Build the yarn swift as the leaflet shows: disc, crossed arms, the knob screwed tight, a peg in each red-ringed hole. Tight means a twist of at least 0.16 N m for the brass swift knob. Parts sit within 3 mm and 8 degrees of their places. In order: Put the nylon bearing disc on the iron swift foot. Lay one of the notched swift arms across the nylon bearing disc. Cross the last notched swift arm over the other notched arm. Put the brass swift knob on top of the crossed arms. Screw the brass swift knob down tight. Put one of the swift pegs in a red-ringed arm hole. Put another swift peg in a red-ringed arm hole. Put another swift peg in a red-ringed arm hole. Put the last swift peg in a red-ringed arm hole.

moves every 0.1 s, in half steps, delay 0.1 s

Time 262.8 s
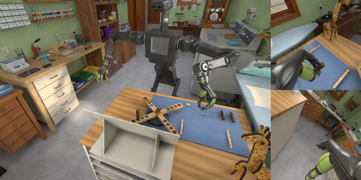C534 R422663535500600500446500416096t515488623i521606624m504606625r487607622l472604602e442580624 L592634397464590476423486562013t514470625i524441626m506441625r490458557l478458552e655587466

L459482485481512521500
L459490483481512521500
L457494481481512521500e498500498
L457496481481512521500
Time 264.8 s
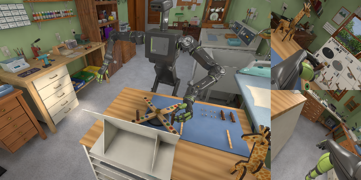C534 R422663535500600500447500416096t515488623i521606624m504606625r487607622l472604602e442580624 L549634378410523464463498593013t514469624i525442626m506441625r490457556l479458551e641614465

L502510502r500500501l500500501
Lt502491498
hold
hold
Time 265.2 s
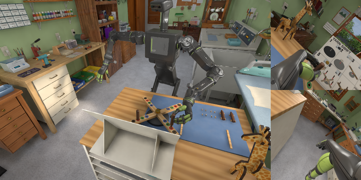C534 R422663535500600500446500416096t515488623i521606624m504606625r487607622l472604602e442580624 L549636378410523464462498593013t515469625i524441626m507441626r490457557l478458552e640617467

hold
hold
L500496500
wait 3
L502500500
L502502500500500498500e496506502
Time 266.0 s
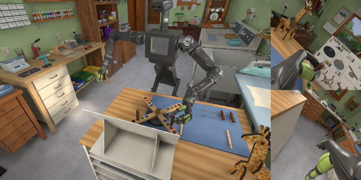C534 R422663535500600500446500416096t515488623i521606624m504606625r487607622l472604602e442580624 L548636378410523464462498593013t515469625i524441626m507441626r490457557l478458552e640617467

L500504500502500496500e496506502
L500506502504500494500e496502500
L500506500
hold
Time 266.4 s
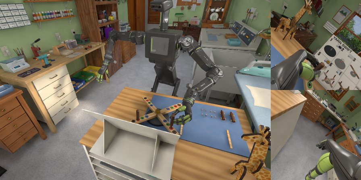C534 R422663535500600500447500416096t515488623i521606624m504606625r487607622l472604602e442580624 L548638378410526464462498593013t515469625i524441626m507441626r490457557l478458552e639618467

L502500500500500498500
hold
hold
L502498502
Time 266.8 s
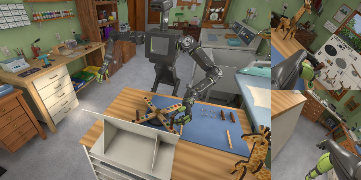C534 R422663535500600500447500416096t515488623i521606624m504606625r487607622l472604602e442580624 L548638378411527464462498593013t515469625i524441626m507441626r490457557l478458552e639618467

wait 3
L502500502
Lt500491498i500505499
hold
hold
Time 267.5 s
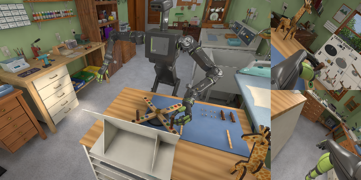C534 R422663535500600500446500416096t515488623i521606624m504606625r487607622l472604602e442580624 L548639378411527464462499593013t514469625i524441626m507441626r490457557l478458552e639618467

hold
hold
L502498500e496508502
L502500500e494512504
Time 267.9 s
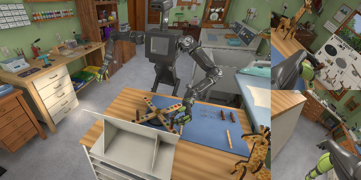C534 R422663535500600500446500416096t515488623i521606624m504606625r487607622l472604602e442580624 L548639378411527464462498593013t514469625i525442626m507441626r490457557l478458552e639618467

L502504500e494514506
L502506500t502491497m499504498e494514506
L500506502e494514506
L500504502e496512506
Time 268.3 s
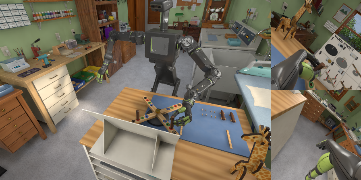C534 R422663535500600500446500416096t515488623i521606624m504606625r487607622l472604602e442580624 L548640377411527464462498593013t514469624i525441626m506441626r490457557l478458552e638621468

L502504502e496512506
L502504502e494512506
L502506502e494512506
L502506502e494512506
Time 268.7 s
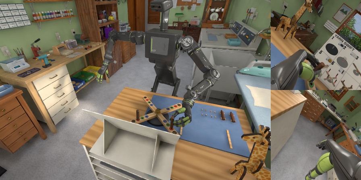C534 R422663535500600499446500416096t515488623i521606624m504606625r487607622l472604602e442580624 L548641378411527464462498593013t515469624i525441626m506441625r490457557l478458552e637623469

L502506500e494512506
L502504500e494510504
L502504502
L502502502
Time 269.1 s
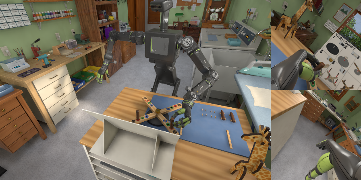C534 R422663535500600500446500416096t515488623i521606624m504606625r487607622l472604602e442580624 L548643378411527464462498593013t515469624i525441626m506441625r490457557l478458552e636626470

L502500502
L502500500
hold
hold
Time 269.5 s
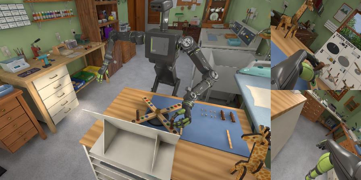C534 R422663535500600500446500416096t515488623i521606624m504606625r487607622l472604602e442580624 L548643378411527464462498593013t515469624i525441626m506441625r490457557l478458552e636626471

hold
L502498502
L502500502
hold
L502502500
hold
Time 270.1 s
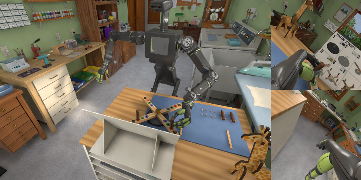C534 R422663535500600500446500416096t515488623i521606624m504606625r487607622l472604602e442580624 L548644378411527464462498593013t515469624i525441626m506441625r490457557l478458552e636627471

Lt501492498i498506498m500503499
hold
hold
L502496502t501496499i500503499m500501500
L502494502t500499500i501500500m499500500
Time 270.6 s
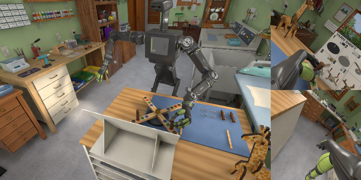C534 R422663535500600500446500416096t515488623i521606624m504606625r487607622l472604602e442580624 L548644378411527464462498593013t515469624i524441626m506441625r490457557l478458552e635627471

L502494502t500502500i500498500m500498500
L502494502t500504500i500496500m500496500
Lt500510500i501487500m500489500r500500502l500501501
Lt500508500i499488499m500490500r500502504l500502503
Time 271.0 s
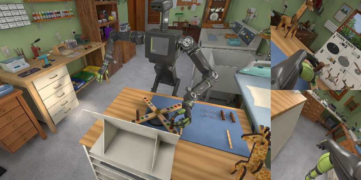C534 R422663535500600500446500416096t515488623i521606624m504606625r487607622l472604602e442580624 L549643378411527464462498593020t515473624i524438626m506437626r490457557l478458552e636626471

Lt500503500i499493499r500500504l500501502
Lr500502505l501501505
Lr500501504
Lr500502503l501501504
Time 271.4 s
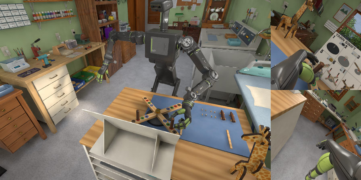C534 R422663535500600500446500416096t515488623i521606624m504606625r487607622l472604602e442580624 L549643378411527464462498593035t515478624i524428625m506429626r490459563l479461556e636626471

Lr500500502l500500502
hold
Lr500500501
hold
L502496502
L506486504
L510474506
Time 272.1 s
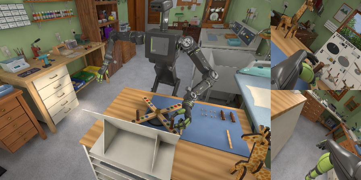C534 R422663535500600500446500416096t515488623i521606624m504606625r487607622l472604602e442580624 L549643378411527464462498593034t515478624i524428625m506429626r490460566l479461559e636626471

L516458507
L522444509
L528436511502500500500
L534434513504498496500
